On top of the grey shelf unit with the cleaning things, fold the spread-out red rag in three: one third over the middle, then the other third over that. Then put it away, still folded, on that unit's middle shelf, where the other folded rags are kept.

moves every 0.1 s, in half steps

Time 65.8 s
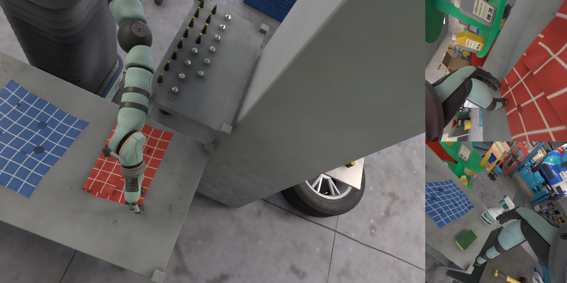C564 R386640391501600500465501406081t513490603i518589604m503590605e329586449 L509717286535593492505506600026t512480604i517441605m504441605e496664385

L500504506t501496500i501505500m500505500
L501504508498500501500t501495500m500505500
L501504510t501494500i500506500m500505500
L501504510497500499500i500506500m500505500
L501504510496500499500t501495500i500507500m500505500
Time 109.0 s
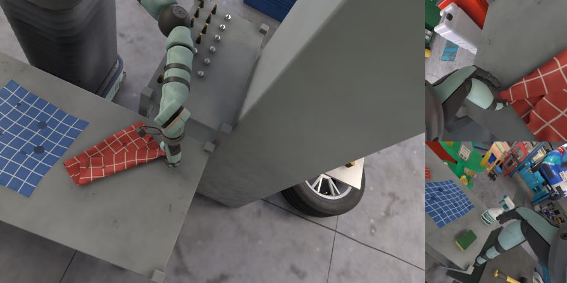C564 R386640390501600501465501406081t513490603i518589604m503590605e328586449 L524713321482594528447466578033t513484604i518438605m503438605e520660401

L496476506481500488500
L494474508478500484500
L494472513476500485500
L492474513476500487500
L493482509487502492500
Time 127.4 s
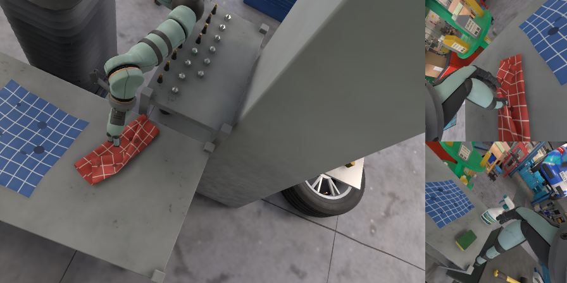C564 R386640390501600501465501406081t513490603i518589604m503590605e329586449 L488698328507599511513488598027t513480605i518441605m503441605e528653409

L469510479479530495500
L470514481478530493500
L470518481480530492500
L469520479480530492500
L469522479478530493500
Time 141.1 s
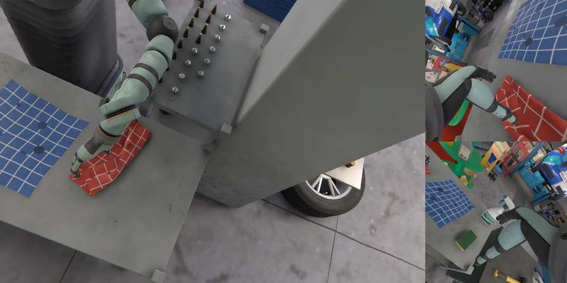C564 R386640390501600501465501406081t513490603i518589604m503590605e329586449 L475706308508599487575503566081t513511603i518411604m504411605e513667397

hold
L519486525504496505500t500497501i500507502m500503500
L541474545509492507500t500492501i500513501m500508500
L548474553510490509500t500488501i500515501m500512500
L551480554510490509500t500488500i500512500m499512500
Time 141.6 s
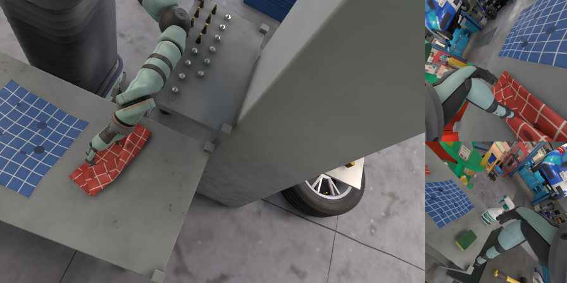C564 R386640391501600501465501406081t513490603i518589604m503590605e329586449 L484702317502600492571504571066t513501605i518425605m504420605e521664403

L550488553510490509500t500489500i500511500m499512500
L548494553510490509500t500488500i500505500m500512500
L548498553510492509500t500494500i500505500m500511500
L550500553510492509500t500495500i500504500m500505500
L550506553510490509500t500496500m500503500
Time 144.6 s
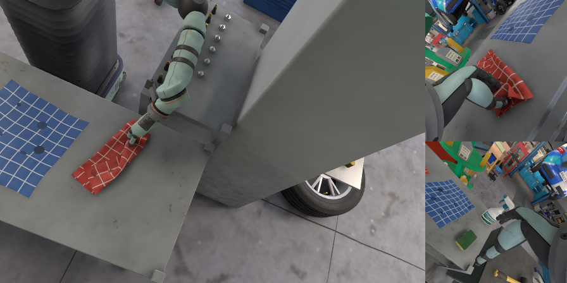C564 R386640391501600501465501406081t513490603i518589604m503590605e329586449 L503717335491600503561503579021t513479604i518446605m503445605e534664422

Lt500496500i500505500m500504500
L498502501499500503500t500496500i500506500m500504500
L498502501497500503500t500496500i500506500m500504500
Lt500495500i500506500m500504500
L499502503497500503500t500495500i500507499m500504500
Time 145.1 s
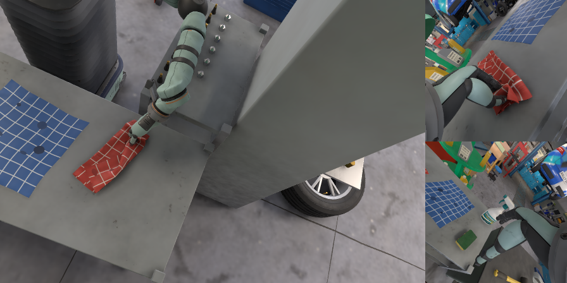C564 R386640391501600500465501406081t513490603i518589604m503590605e329586449 L502717335490599501561505579009t513474605i518453606m504451605e534664422

Lt500495500i500507499m500504500
L499502503498500501500t500495500i500506499m500505500
L499500503t500494500i500505499m500505500
L499500503t500498499i500505498m500505500
L499498503m500506499
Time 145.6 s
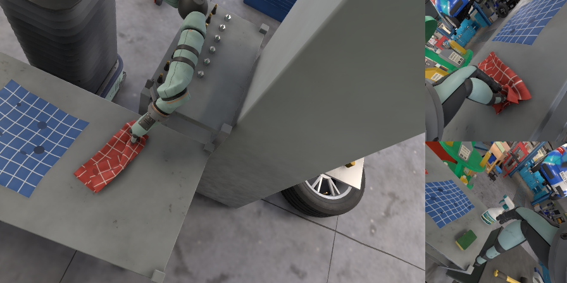C564 R386640391501600501465501406081t513490603i518589604m503590605e329586449 L502716335489599500561507579002t513473605i519459605m503456606e534665423

L499496503m500506499
Lt500491498i499503499m500502499
Lt501485496i498506498m500502498
Lt501481494i498509496m501503497
hold
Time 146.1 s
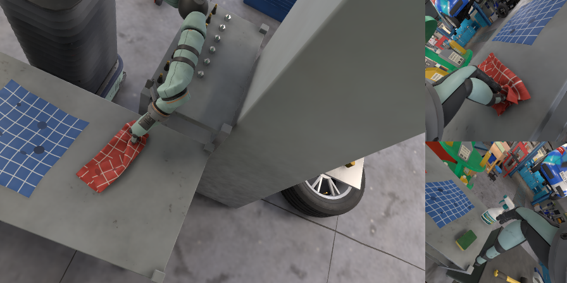C564 R386640390501600501465501406081t513490603i518589604m503590605e328586449 L502716335489599500561507579000t513471605i518458605m504458605e534665423

hold
L499486503m500504498
L498474501498500501500
L495462498495498504500
L492452494492496507500
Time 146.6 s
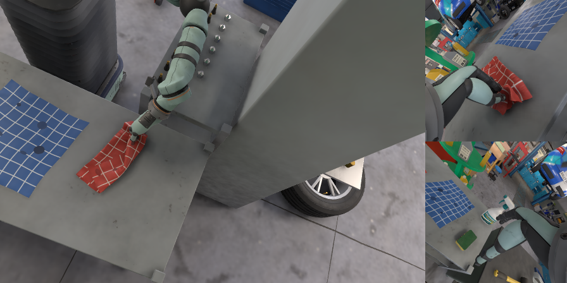C564 R386640390501600501465501406081t513490603i518589604m503590605e328586449 L502711334487599498560510580000t513471605i518458605m504458605e535663423

L487444487488496508500
L485440482488496508500
L483436481488496508500
L481432481486496509500
L481432481488496508500
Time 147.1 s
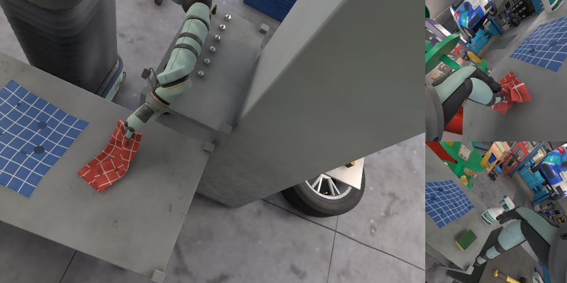C564 R386640390501600501465501406081t513490603i518589604m503590605e328586449 L497694328479597486555524580000t513471605i518458605m504458605e535659423

L480432479488494508500
L480432477488494508500
L478434478488496508500
L477436476487496506500
L476438472489496506500
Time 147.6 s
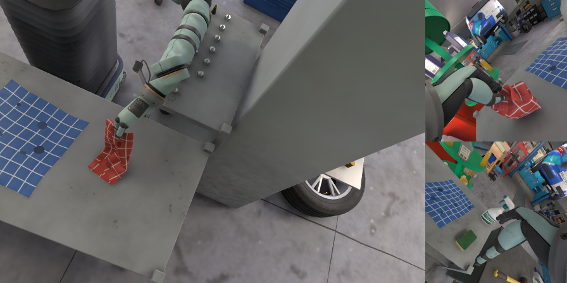C564 R386640390500600501465501406081t513490603i518589604m503590605e328586449 L491677320474593475550536579000t513471605i518458605m504458605e534654419

L475440471491498505500
L474440469491498505500
L472442469491496505500
L472444467491496505500
L471444464491496505500
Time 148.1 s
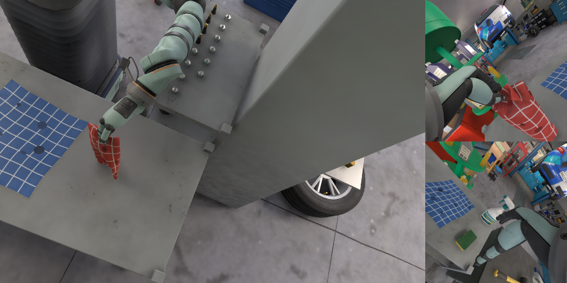C564 R386640390500600501465501406081t513490603i518589604m503590605e328586449 L484661310470590467545544578000t513470605i518458605m504457605e529651410

L471448466491496505500
L481468481
L492486496
hold
hold
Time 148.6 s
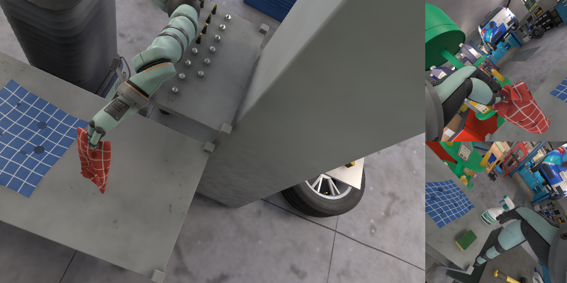C564 R386640390501600501465501406081t513490603i518589604m503590605e329586449 L481656306469588464544547577000t513470605i518458605m504457605e525651405

hold
hold
hold
hold
hold
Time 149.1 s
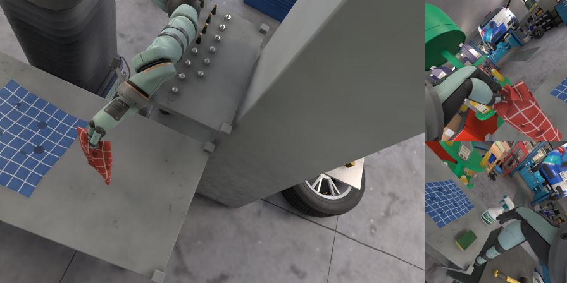C564 R386640390501600501465501406081t513490603i518589604m503590605e328586449 L481656305469588464544547577000t513470605i518458605m504457605e525651405

hold
hold
hold
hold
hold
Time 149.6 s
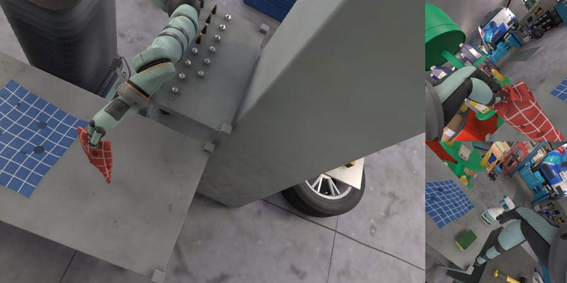C564 R386640390501600501465501406081t513490603i518589604m503590605e328586449 L481656306469588464544547577000t513470605i518458605m504457605e525651405

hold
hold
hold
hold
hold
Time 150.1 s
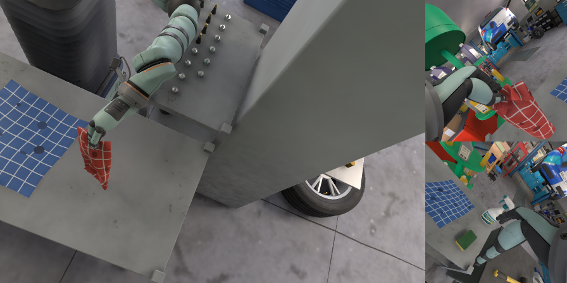C564 R386640390501600501465501406081t513490603i518589604m503590605e328586449 L481656306469588464544547577000t513470605i518458605m504457605e525651405

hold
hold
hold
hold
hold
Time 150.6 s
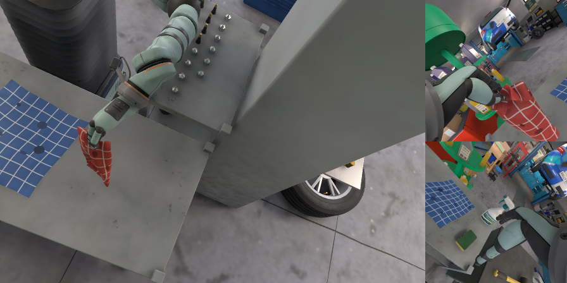C564 R386640390501600501465501406081t513490603i518589604m503590605e328586449 L481656306469588464544547577000t513470605i518458605m504457605e525651405

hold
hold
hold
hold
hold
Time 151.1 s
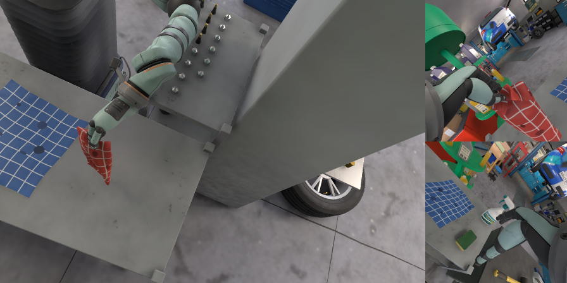C564 R386640390501600501465501406081t513490603i518589604m503590605e328586449 L481656306469588464544547577000t513470605i518458605m504457605e525651405

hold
L479500465496498501500
L458506428495498504500
L452514423493498505500
L461520442492496503500
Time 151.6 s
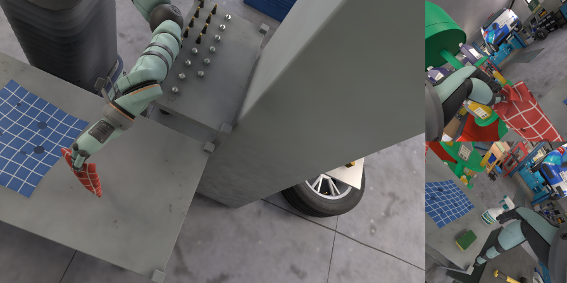C564 R386640390501600501465501406081t513490603i518589604m503590605e329586449 L473659292467586461541550576000t513470605i518458605m504457605e514655395

L480522473
L497524503494498502500
L513534531
L523544549
L527548552501500497500
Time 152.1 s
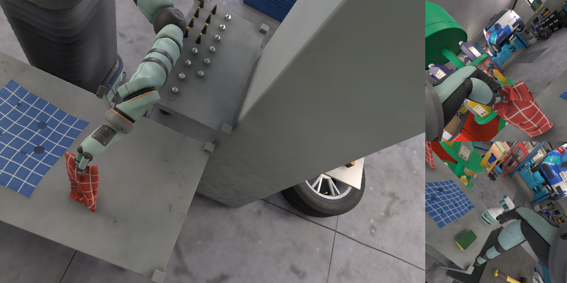C564 R386640391501600500465501406081t513490603i518589604m503590605e329586449 L476669296467584458540553575000t513470605i518458605m504457605e517661398

L524550551507500495500
L524552551509500495500
L524552551509502495500e533498541
L524554551511502494500
L524554551511500494500
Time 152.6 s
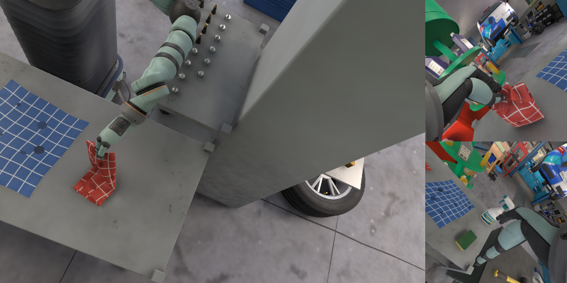C564 R386640390501600501465501406081t513490603i518589604m503590605e328586449 L483685309471589465542545579000t513470605i518458605m504457605e528661411

L523556549514500493500
L522556545516500492500
L521556542518500492500
L517554538518500490500
L517552537518500490500
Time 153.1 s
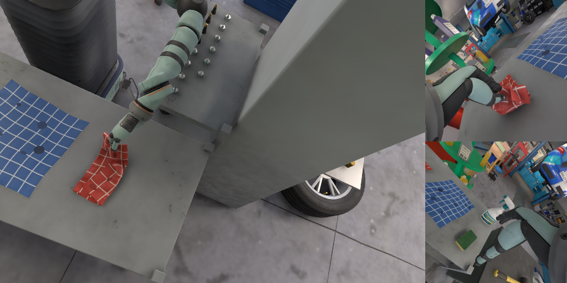C564 R386640390501600501465501406081t513490603i518589604m503590605e328586449 L489702321479595479545529585000t513471605i518458605m504458605e533660418

L516548535518500490500
L515544531518500490500
L512540528518500490500
L511532526516500492500
L510522524514500493500
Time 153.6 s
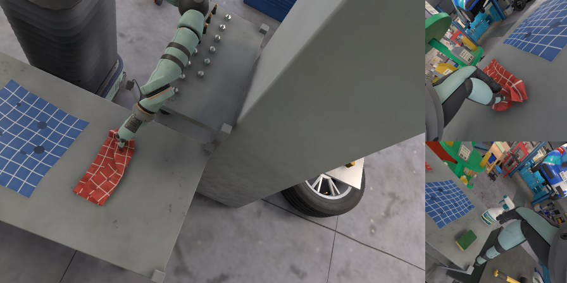C564 R386640390501600501465501406081t513490603i518589604m503590605e328586449 L493714329487599495547511588000t513471605i518458605m504458605e533660419

L510516524513500494500
L510510524511502494500
L506504517507500495500
hold
hold
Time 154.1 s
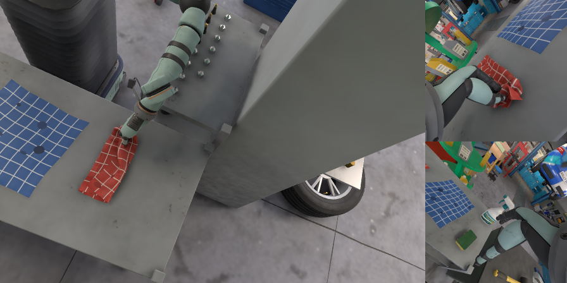C564 R386640390501600501465501406081t513490603i518589604m503590605e328586449 L495716333491600501547503588000t513471605i518458605m504458605e534657420

hold
hold
L501500504502498499500t501487495i499507497m500502498
L503504508504496499500t501498498i500495500m500492500
L503504509t500512500i500482501m500481501
L503504509501496497500t500517500i500481500m500478500
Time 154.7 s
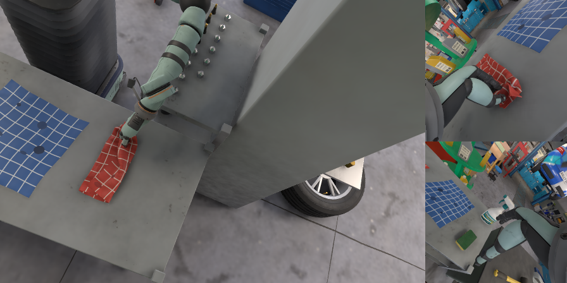C564 R386640391501600500465501406081t513490603i518589604m503590605e329586449 L496717334491600503545502589013t513475604i518451605m504447605e534657420

L503502508t500517500i500477499m500480500
L503502508t500509500i500480499m500485500
L501500504i500484499m500490500
L499496503i500490499m500493500
L498486501m500497500
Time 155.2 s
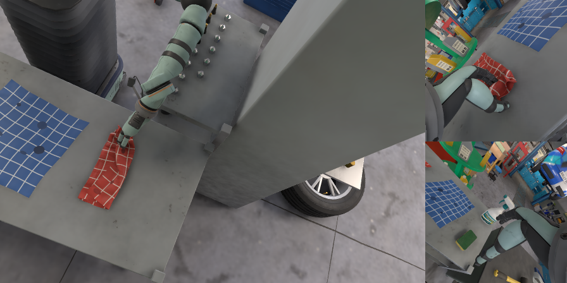C564 R386640390501600501465501406081t513490603i518589604m503590605e329586449 L496717335492600503544501590047t513488604i518427604m504428604e535655421

L498472501i500499500m500499501
L495454498i500505501m500503501
L493442492i500508502m500505501
L489436487m500505500
L488440483m500504500
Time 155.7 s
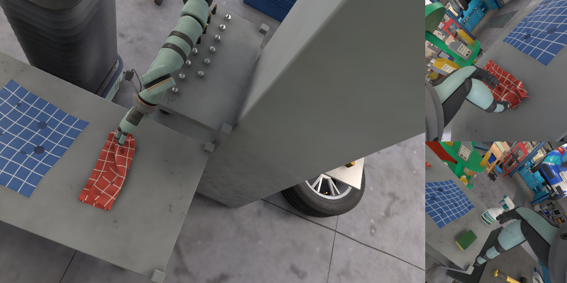C564 R386640391501600500465501406081t513490603i518589604m503590605e328586449 L495704332492600503544501590042t513488604i518433605m504433605e534649419

L492462488i500502500
L497484497
hold
hold
L486498467495498493500t500498500i500502500m500502500
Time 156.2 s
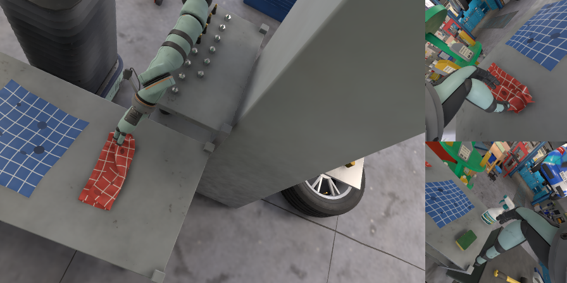C564 R386640391500600501465501406081t513490603i518589604m503590605e329586449 L494701329493600503544501590041t513487604i518434605m504434605e533648418

L473500429490498484500t500497500m500501500
L466502414489498481500t500498500m500501500
L467504416488496479500t500496500i500503500m500501500
L469504424488496483500t500500501i500501500
L474506431489498487500t500501500i500499500
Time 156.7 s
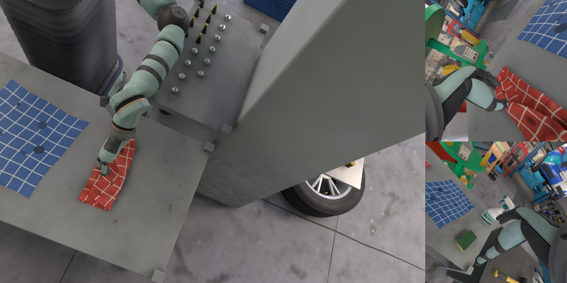C564 R386640390501600501465501406081t513490603i518589604m503590605e329586449 L487703306508599494542502591035t513485605i518437605m504436605e520660401

L476514436492498488500i500499500
L477522438492498488500
L476528443492498488500
L478528448492498490500
L488516470
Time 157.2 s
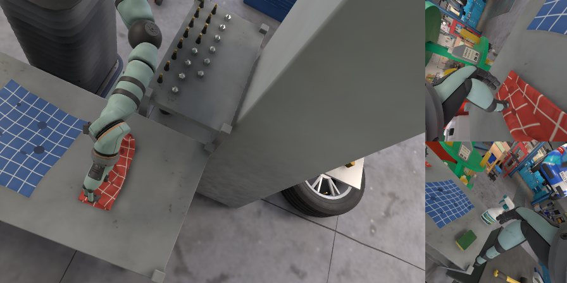C564 R386640390501600501465501406081t513490603i518589604m503590605e329586449 L481710290517598489541503591037t513486604i518436605m504436605e502666388

L495502493
hold
hold
hold
hold
